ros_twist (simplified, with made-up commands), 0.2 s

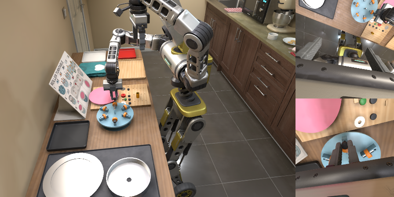R 416 -80 101, 0 0 -100, -99 15 0, 15. L 307 151 548, 0 0 -100, 0 -100 0, 110. Base. Camera 506 1025 921, -21 -77 -60, -96 26 0

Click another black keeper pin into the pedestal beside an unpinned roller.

right_twist: {linear: {x: 0.000, y: -0.002, z: -0.012}, angular: {x: 0.00, y: 0.00, z: 0.00}}
right_gripper: {position: 0.000}
left_twist: {linear: {x: 0.000, y: 0.000, z: 0.000}, angular: {x: 0.00, y: 0.00, z: 0.00}}
left_gripper: {position: 0.110}
cmd_vel: {linear: {x: 0.000, y: 0.000}, angular: {z: 0.00}}
